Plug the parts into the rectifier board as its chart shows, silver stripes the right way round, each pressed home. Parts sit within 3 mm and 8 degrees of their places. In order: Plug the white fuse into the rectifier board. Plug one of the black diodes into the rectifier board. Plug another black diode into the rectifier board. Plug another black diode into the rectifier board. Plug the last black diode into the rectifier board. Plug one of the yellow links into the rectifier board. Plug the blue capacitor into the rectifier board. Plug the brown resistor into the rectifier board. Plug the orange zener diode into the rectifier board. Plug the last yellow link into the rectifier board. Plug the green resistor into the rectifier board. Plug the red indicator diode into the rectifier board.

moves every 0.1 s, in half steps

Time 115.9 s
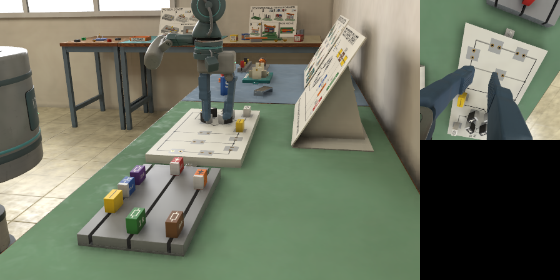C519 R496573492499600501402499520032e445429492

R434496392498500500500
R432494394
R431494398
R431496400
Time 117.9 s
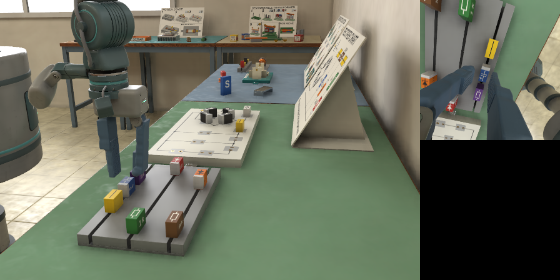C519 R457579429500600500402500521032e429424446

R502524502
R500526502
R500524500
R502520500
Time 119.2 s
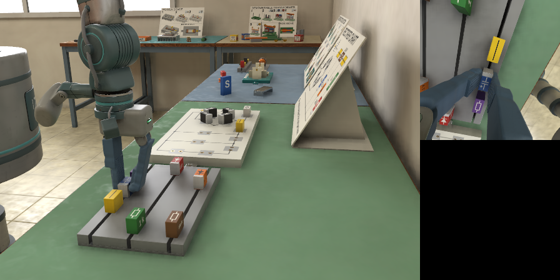C519 R458587429500600500402500521017e434431444

R498496502
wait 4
R498492502
R498484502
R498474502
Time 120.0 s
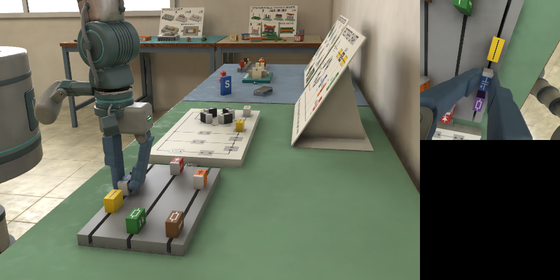C519 R458585429500600500402500521017e433430444

R496466501
R498458500
R500454502
R507454520500502500500
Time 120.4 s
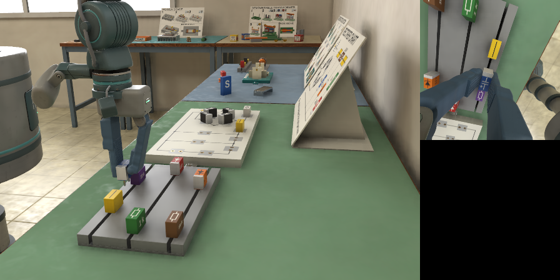C519 R459577429500600500402500521017e429424447

R513458541500506500500
R526468570500522500500
R538478594500540500500
R543488608502554500500
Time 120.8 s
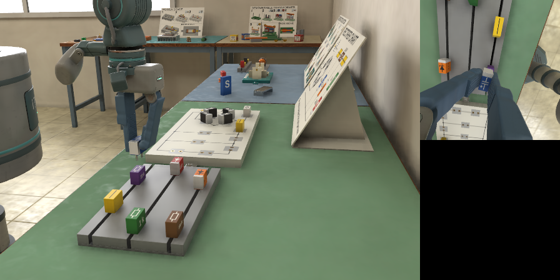C519 R464570443500600499407500537017e430418459

R544496614502564498500
R544500614502568498500
R542498614502570498500
R542496615504570499500
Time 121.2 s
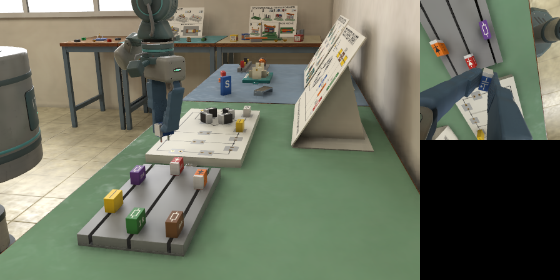C519 R474570468499600499437500578017e435419475

R543494618504570499500
R543496618502570498500
R542500615502570498500
R544502616502568498500
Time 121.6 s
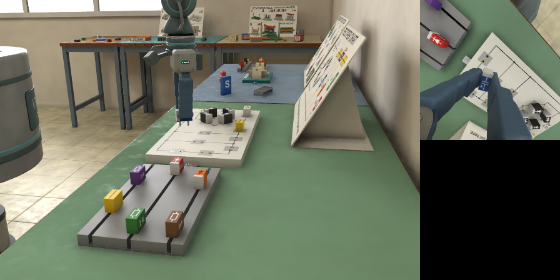C519 R483570490499600500480500598017e439422491

R546504614503560496500
R542508603503542496500
R533514583502522498500
R522520555502508498500
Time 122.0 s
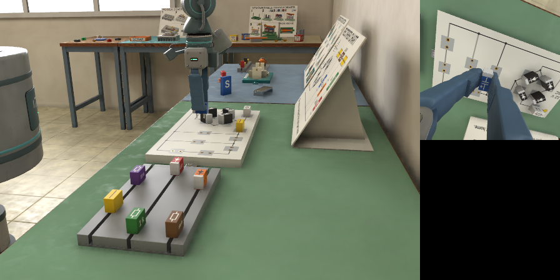C519 R493572515500600500519500598017e442428505

R511522528502502498500
R504512511
hold
R498498500
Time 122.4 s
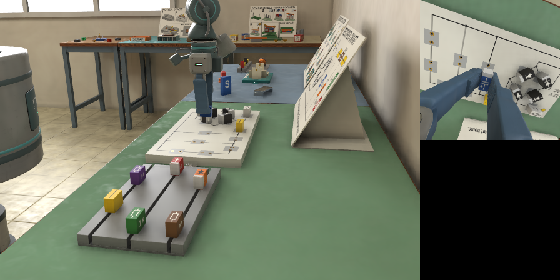C519 R495575519500600501520499598017e444431507

hold
R498500500
R498510502
R495522503
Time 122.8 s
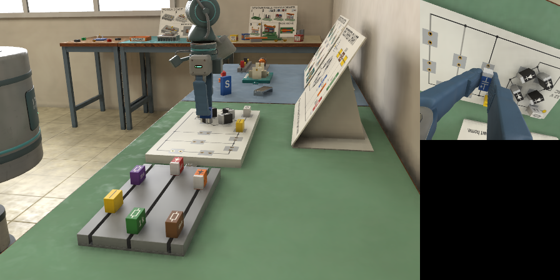C519 R495576519500600501520499598017e444432507

R495526503
R497522504
R496518501
R496514499
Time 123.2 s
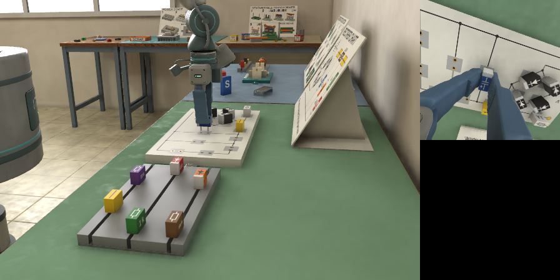C519 R495582520500600501520499598017e446436508

R498512500
R498512500
R498514500
R498516502
